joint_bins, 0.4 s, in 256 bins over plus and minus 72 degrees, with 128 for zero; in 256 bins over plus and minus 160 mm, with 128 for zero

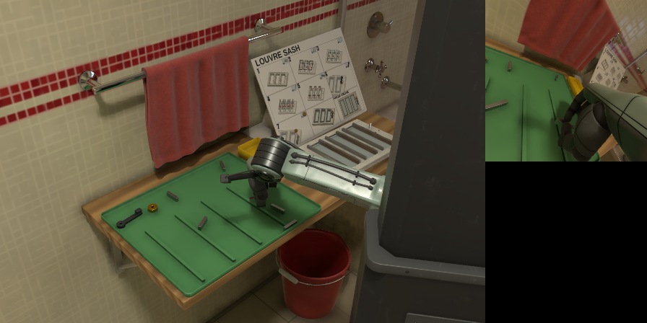R joints -76 -10 106 -40 -78 63, 298 346 63, 12 -2 -99, 97 24 11, 0, tips 22 45 129, 25 67 131, 8 54 75, -14 52 68. Torso joints 760. Base. Camera -695 205 832, 82 15 -55, 18 -98 0

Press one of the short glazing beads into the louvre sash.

159 120 134 141 152 92 0 128 128 128 128 128 128 128 128 128 128 128 128 128 128 128 128
